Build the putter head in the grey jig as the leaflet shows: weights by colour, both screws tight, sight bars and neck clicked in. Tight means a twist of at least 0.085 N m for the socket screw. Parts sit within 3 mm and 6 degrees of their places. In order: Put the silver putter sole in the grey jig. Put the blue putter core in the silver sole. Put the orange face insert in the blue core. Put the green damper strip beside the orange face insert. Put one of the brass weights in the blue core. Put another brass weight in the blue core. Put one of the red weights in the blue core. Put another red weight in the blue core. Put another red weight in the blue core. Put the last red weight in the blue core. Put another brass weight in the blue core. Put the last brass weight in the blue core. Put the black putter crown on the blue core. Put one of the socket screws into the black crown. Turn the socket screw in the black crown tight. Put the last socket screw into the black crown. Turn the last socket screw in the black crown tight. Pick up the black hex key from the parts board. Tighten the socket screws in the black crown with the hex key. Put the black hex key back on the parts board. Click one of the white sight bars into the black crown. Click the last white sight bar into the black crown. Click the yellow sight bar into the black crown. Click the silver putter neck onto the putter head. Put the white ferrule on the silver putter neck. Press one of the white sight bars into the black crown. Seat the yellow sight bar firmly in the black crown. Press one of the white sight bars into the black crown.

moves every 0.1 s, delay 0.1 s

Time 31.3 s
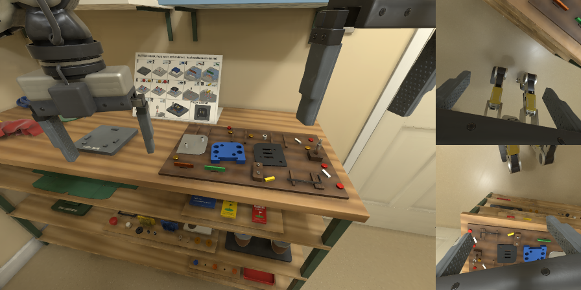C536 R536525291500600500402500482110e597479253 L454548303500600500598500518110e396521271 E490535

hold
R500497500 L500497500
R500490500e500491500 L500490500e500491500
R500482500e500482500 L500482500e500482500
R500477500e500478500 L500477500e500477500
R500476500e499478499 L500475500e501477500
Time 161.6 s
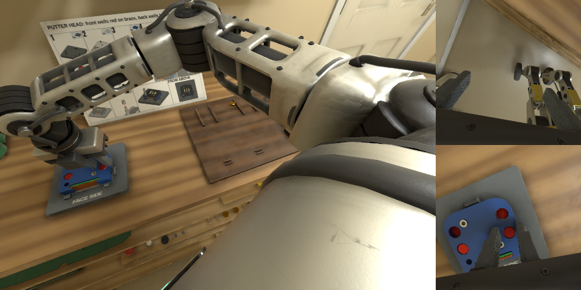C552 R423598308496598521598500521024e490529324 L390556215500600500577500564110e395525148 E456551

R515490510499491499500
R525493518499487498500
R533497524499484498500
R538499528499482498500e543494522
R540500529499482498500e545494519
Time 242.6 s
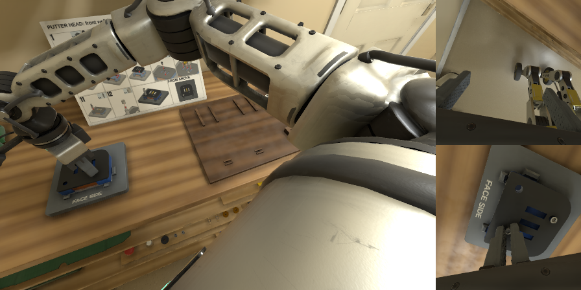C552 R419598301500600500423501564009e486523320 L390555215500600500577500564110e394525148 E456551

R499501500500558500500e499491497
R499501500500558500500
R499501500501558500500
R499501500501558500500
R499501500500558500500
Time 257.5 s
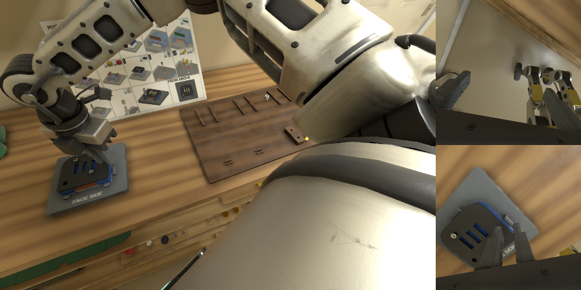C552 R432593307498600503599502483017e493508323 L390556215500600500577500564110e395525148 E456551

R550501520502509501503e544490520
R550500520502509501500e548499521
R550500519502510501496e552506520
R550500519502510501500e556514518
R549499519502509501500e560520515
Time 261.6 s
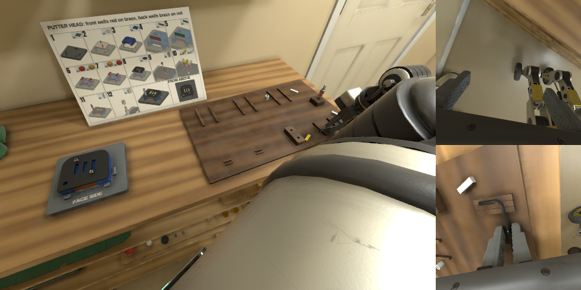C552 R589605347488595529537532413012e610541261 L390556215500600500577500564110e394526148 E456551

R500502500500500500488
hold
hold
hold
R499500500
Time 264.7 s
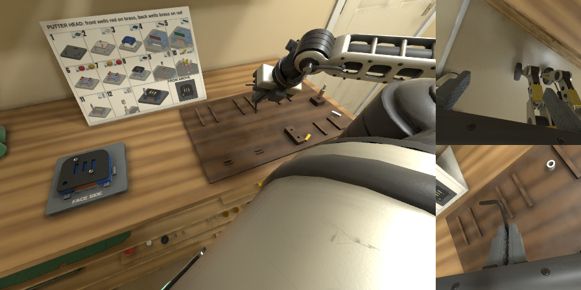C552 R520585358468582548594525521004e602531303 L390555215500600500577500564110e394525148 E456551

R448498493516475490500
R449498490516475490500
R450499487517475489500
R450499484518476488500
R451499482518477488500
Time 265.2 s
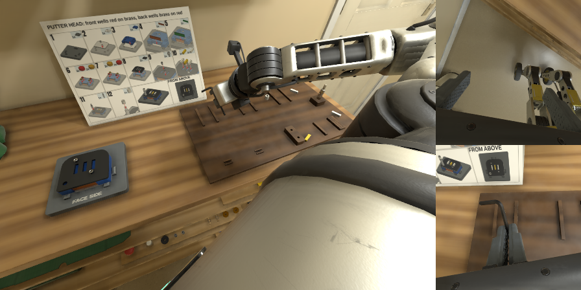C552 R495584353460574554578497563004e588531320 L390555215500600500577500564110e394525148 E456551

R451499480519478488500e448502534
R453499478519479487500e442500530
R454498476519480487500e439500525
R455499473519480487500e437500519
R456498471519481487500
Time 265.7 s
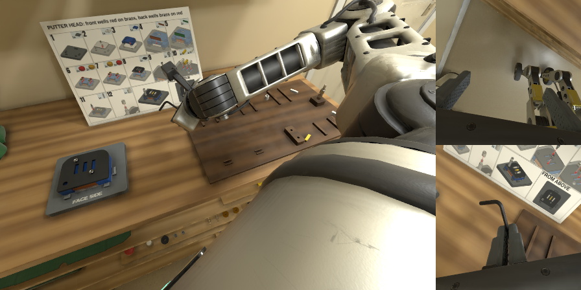C552 R466584340452563561537452579004e551532339 L390556215500600500577500564110e394525148 E456551

R457498470519482487500
R458499469519483487500
R459499468519484487500e433497493
R459498467518485487500e433492486
R460498467517486487500e438490480
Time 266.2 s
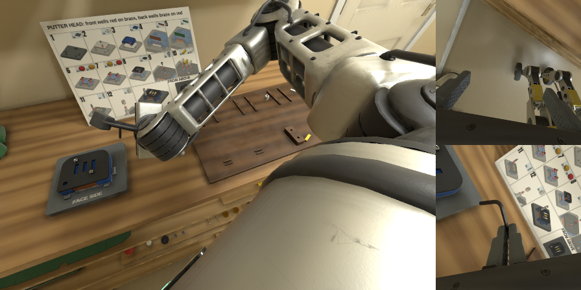C552 R443583323446553565497421561004e515531337 L390556215500600500577500564110e394525148 E456551

R463500468516488488500e440484474
R472506475515489490500e453489475
R481512484513491492500e468498480
R491514492507495495500e485505491
R497511497e494506496
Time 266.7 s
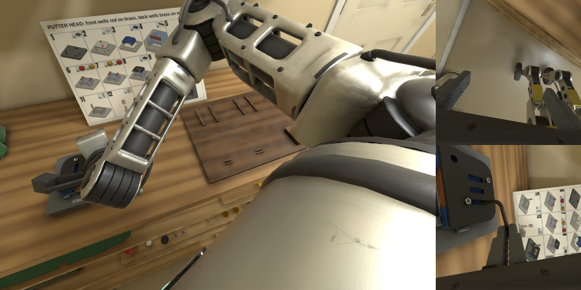C552 R427586310442545568471411534004e493528326 L390556215500600500577500564110e395525148 E456551

R500507500
hold
hold
hold
R499501500500497500500
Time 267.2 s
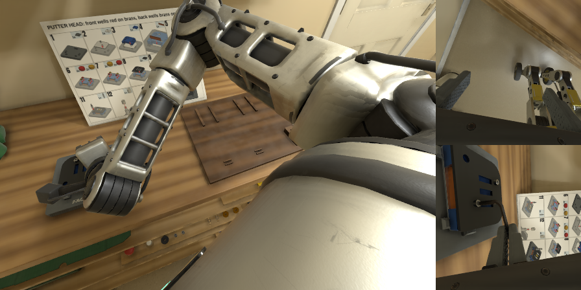C552 R427588310442545568470411534004e492529326 L390556215500600500577500564110e394525148 E456551

R498503501500495500500
R499504501
R499505501
hold
R500501500
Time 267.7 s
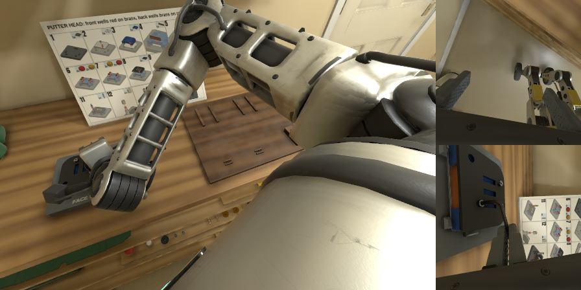C552 R426590310439545565469411532004e493529327 L390556215500600500577500564110e394525148 E456551

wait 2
R502500498500506500500
R503500496500512500500e483503488
R504501496500515500500e478499483
R503500495500515500500e478497482
R503501495500515500500e480497482
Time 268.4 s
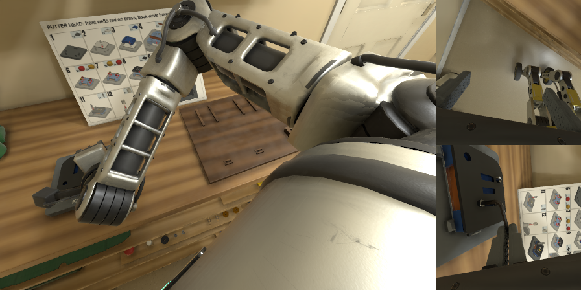C552 R428590309449545573474411536004e488530323 L390555215500600500577500564110e394525148 E456551

R503501495500515500500e481496481 Le501499499
R503501495499515500500e483496481
R503501494499515500500e485497482
R503501494500515500500e485499481
R502501494500514500500e487498482
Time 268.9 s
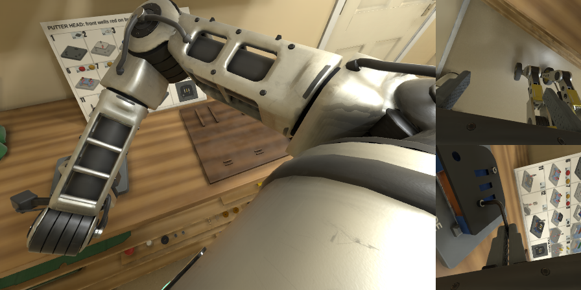C552 R430590307471545585485411542004e478528312 L390556215500600500577500564110e395525148 E456551

R501501496499509500500e491498487
R500501498499502500500
R499501501499495501500e501493501
R499500502500492501500
R498498502500494500500
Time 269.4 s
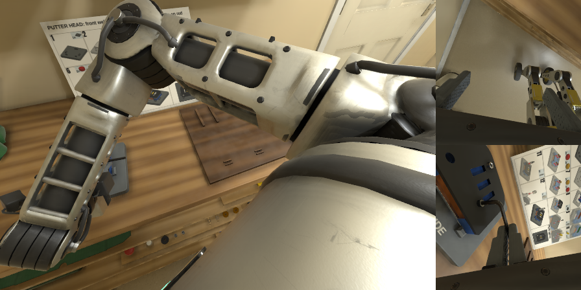C552 R430591306478545587489411544004e475525308 L390556215500600500577500564110e395525148 E456551

R499495501
R499493500500499500500
R499494500
R500497500
hold
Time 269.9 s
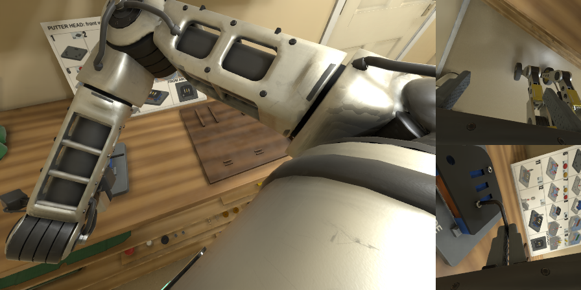C552 R430588306475545586487411543004e476523309 L390556215500600500577500564110e395525148 E456551

hold
R498497502500497500500
R494496505500493500500
R486497511499488500500
R480499516499484499500
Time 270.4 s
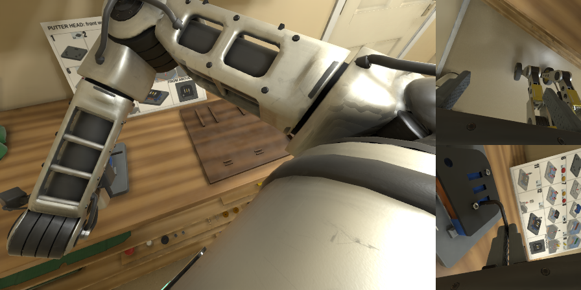C552 R429587307471545584485411542004e477521310 L390556215500600500577500564110e395525148 E456551

R477500518499482499500
R477500518499482499500
R478500518499483499500
R480500516499484500500
R486503511499489500500
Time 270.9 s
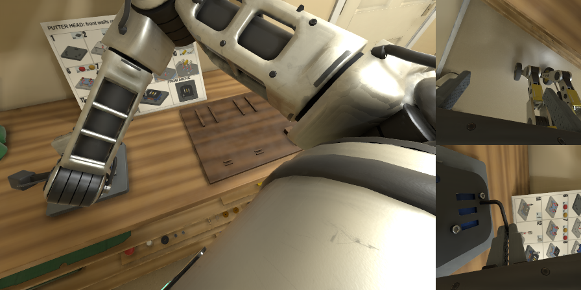C552 R417587316447547571470412537004e484515317 L390556215500600500577500564110e395525148 E456551

R493505506499494500500
hold
hold
hold
hold
hold
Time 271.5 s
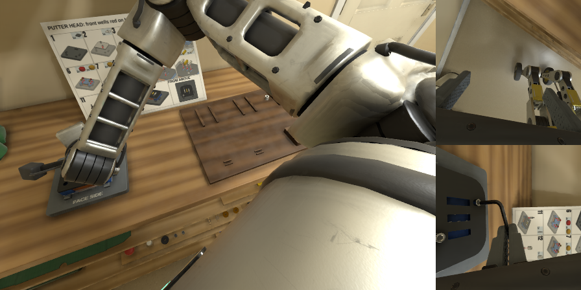C552 R413589319440548564466412534004e487515320 L390556215500600500577500564110e395525148 E456551

R499502500
R498504500
R499505500500499499500
R500504500
R500503500500500500500
hold
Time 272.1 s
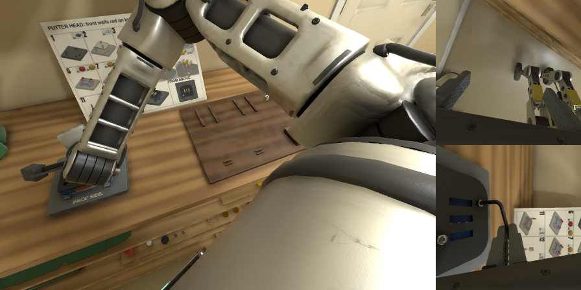C552 R412590319439548563466412534004e487516320 L390556215500600500577500564110e395525148 E456551

hold
R500500500
R500498500
R499495500
R500495500
R500497500
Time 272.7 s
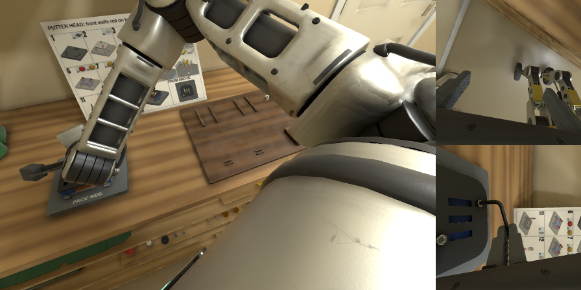C552 R412589319440548564466412534004e487515320 L390556215500600500577500564110e395525148 E456551

hold
hold
hold
R500502501500499500500e499498498
R500504501
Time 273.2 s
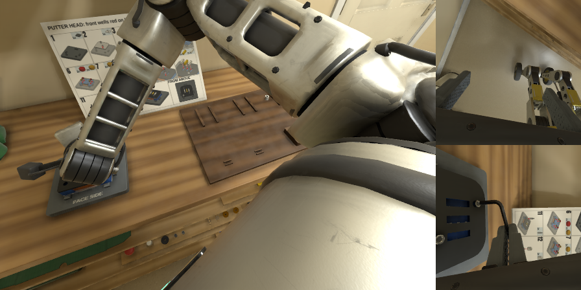C552 R412589319440548563466412534004e487515320 L390556215500600500577500564110e395525148 E456551

R499505500
R500506500
hold
hold
hold
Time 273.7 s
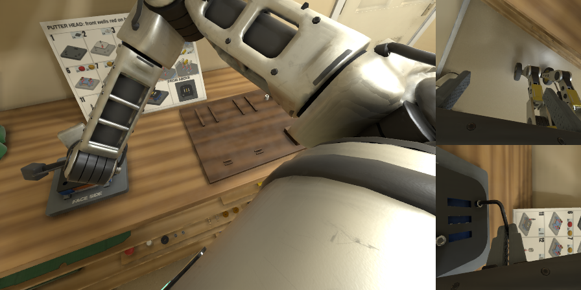C552 R412590320439547563467412534004e486515320 L390556215500600500577500564110e394525148 E456551

R500502500
R500500500
R500498500
R501496500
hold
hold
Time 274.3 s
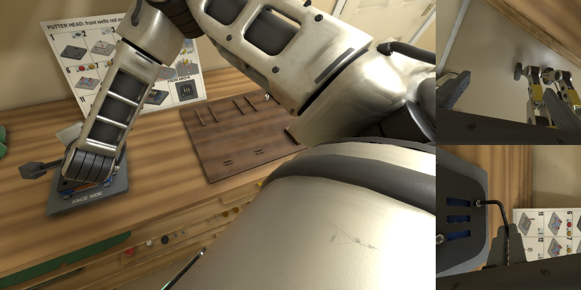C552 R412588320439548563465412534004e487514320 L390556215500600500577500564110e395525148 E456551

hold
R500502500500499500500
R500504500
R500504500
R499504500
R500503500500500499500
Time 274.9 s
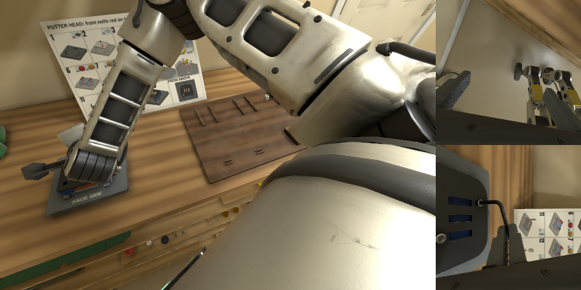C552 R412590319438548562465412533004e487515320 L390556215500600500577500564110e394525148 E456551

hold
hold
hold
R501500499500506500500
R503500497500512500500
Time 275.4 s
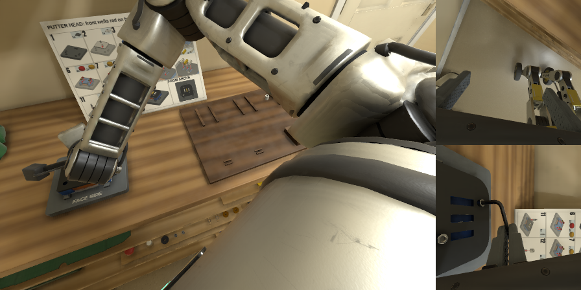C552 R412590319439549562464413533004e487515320 L390556215500600500577500564110e395525148 E456551

R504500496500515500500
R504500496500515500500
R503500496500515500500
R503500495500515501500
R503500495500515501500
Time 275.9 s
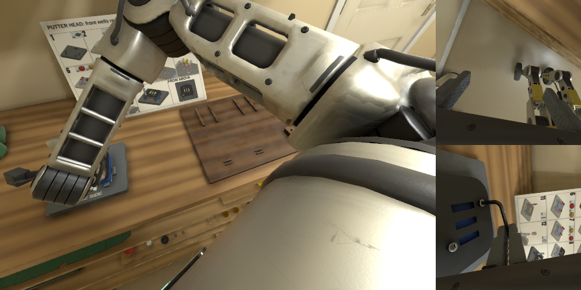C552 R414590317459549577475413542004e479520313 L390556215500600500577500564110e395525148 E456551

R502500495499515501500
R502501495499515501500
R502501495500514501500
R501500497500509501500
R500500499499502500500
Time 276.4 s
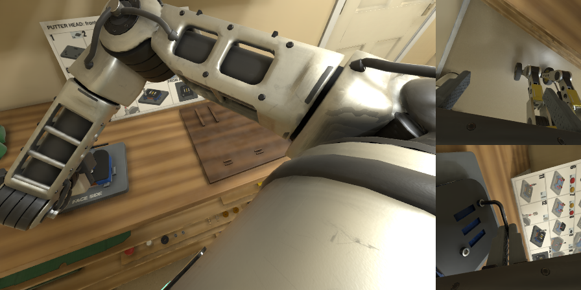C552 R416590315480548585487412546004e474525306 L390556215500600500577500564110e395525148 E456551

R499501501499496500500
R498500502500492501500
R498498502500493501500
R499495500
R499493500
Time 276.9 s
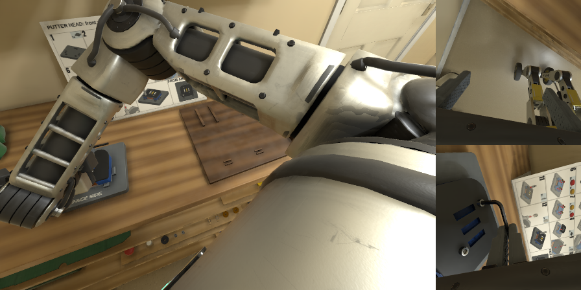C552 R416590315474549583484413546004e475524308 L390556215500600500577500564110e395525148 E456551

R500494500
hold
R500499500
hold
hold
R500495500499501501500
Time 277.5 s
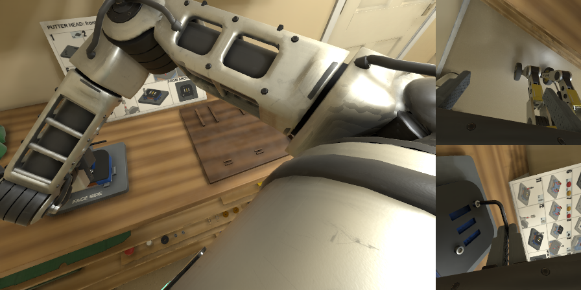C552 R416588315474549583484413546004e476522309 L390556215500600500577500564110e395525148 E456551

R502489502498502503500
R512487509496505507500
R523489517494507512500
R533494525492509514500
R540498530491511515500e538493534
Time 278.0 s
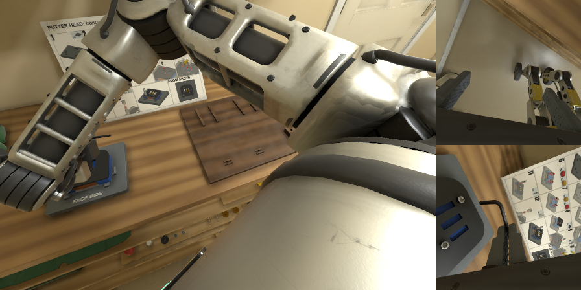C552 R421583319474551582496415552004e482519315 L390556215500600500577500564110e395525148 E456551

R543501531491512516500e543495533
R543501530491512517500e547498531
R544501529490513518500e553500529
R544501528490514518500
R545501527490514518500
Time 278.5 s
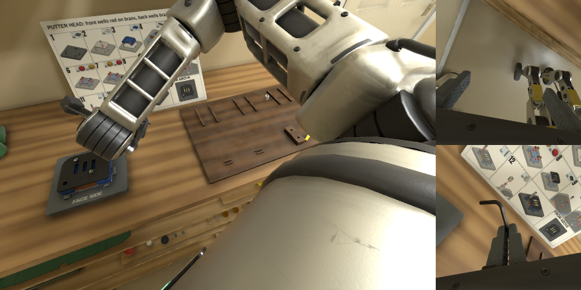C552 R444583335474557578534430563004e506516333 L390556215500600500577500564110e395525148 E456551

R546501526489515518500
R547502524489515518500
R547502523489515518500e567508501
R548501521489516517500
R549500519489517517500
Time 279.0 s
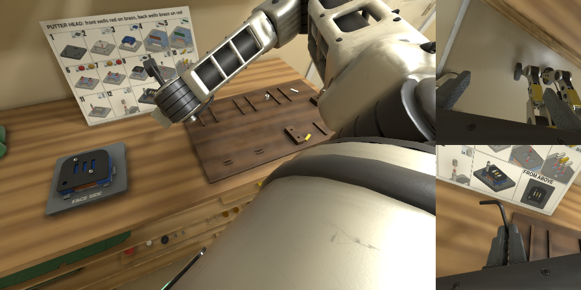C552 R471584350474565572574465558004e550521339 L390555215500600500577500564110e395525148 E456551

R550501516489518517500
R551502515489518517500
R551501512489518517500
R552500509489518516500
R553500507489519516500
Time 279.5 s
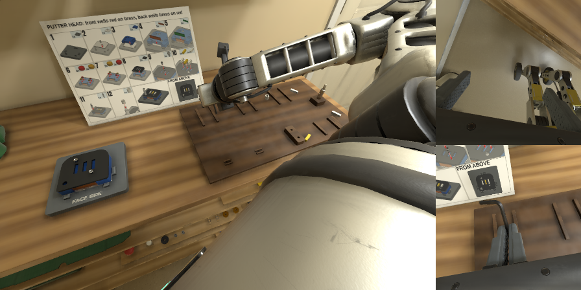C552 R499584358475571566594504533004e586531322 L390555215500600500577500564110e395525148 E456551

R553501505489519516500e548523443
R553501501489519515500
R553500499489519515500
R553501497489520514500
R553501496490520513500e515517445
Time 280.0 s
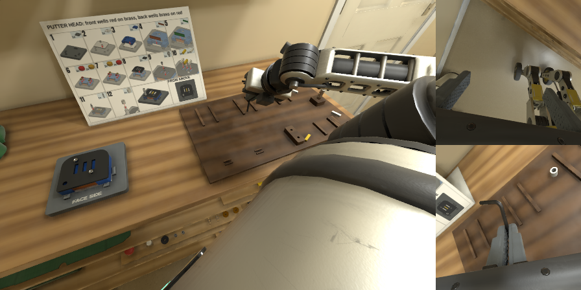C552 R525584359475576559595532498004e604540296 L390555215500600500577500564110e395525148 E456551

R552501494490520513500
R552501492490520513500
R553501491490519512500
R553502490490519512500e499506462
R552501488491517510500e497506466
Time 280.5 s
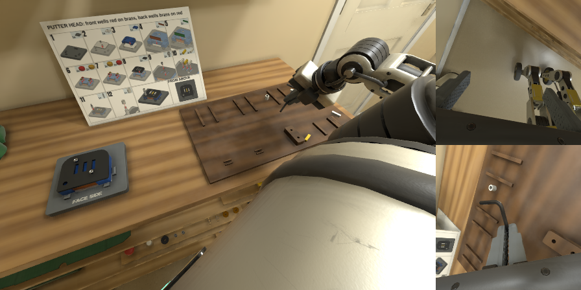C552 R557585355476582553573551454004e609547264 L390556215500600500577500564110e395525148 E456551

R549501488492515508500e499496471
R540502490494511506500e504466479
R530502492496507504500e506436489
R525502493497506503500e502423497
R524503494497507503500e496429505
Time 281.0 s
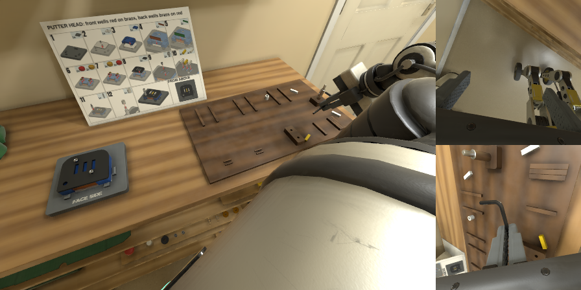C552 R577586350476585548555552435004e610534254 L390556215500600500577500564110e395525148 E456551

R523516494496510504500e496462508
R520532494494512506500e500493509
R512536496495511506500e502503512
R504530498496507504500e501497518
R501521499498504502500
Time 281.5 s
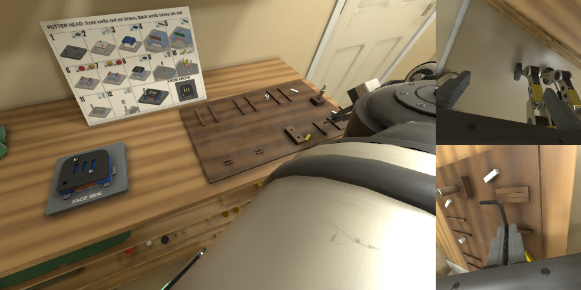C552 R588598347477586545536551421004e609515261 L390555215500600500577500564110e394525148 E456551

R500515500
R500507500
R500502499
hold
R500500500
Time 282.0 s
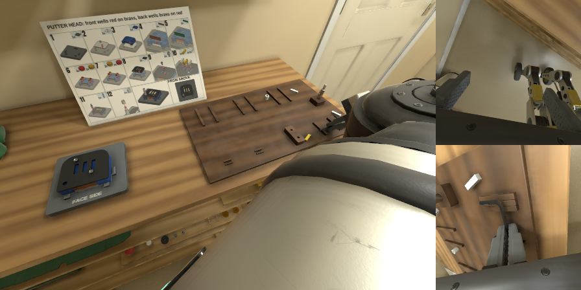C552 R588604347477586545533550420004e610516263 L390556215500600500577500564110e395525148 E456551

hold
hold
R500503500500500501500
R499505501501500501500
R499504501501500501500
R499502500500500501515
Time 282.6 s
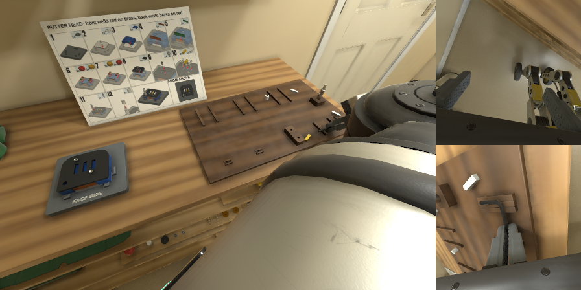C552 R588605347476586545533551421004e610517263 L390556215500600500577500564110e395525148 E456551

R500502500500500501506
hold
hold
hold
hold
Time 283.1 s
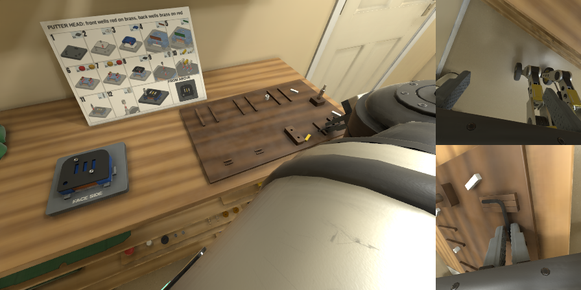C552 R588604347475585546532552421010e610518262 L390556215500600500577500564110e395525148 E456551

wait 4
R502499496
R503493494499499499500
R504484493499496497500
R502478495499491495505
R499476505500483491500
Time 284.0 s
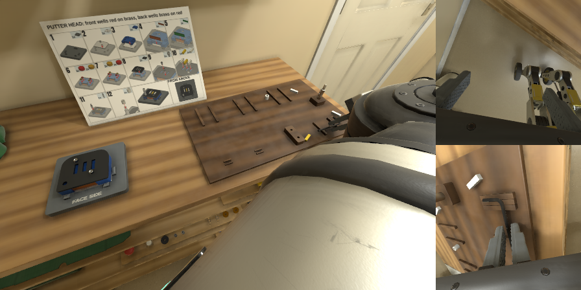C552 R589599345476586544537550422012e609515259 L390555215500600500577500564110e395525148 E456551

R495479516500475487500
R491488529499471484500e501499536
R489496539499470483500e500505548
R488500541499470484500
R490500538499469486500
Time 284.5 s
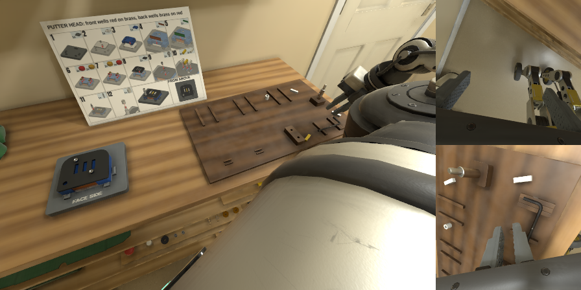C552 R586592356480592534577536447015e609514272 L390555215500600500577500564110e395525148 E456551

R491500535498468487500
R491500532498468488504
R491501530497468488500
R491501530497468488500
R490501532497467490500
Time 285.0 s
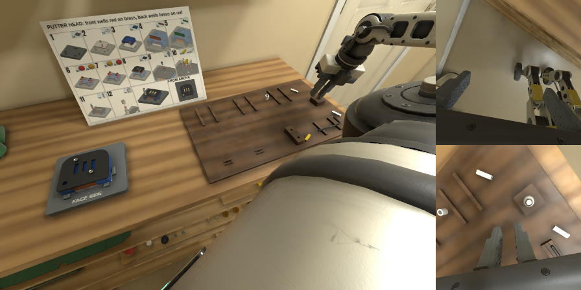C552 R581592375487597520599513502019e604519297 L390555215500600500577500564110e395525148 E456551

R490500535496466492500
R490501537495466493500
R491503535495467493500
R493508527495471494500
R495511517496476495500
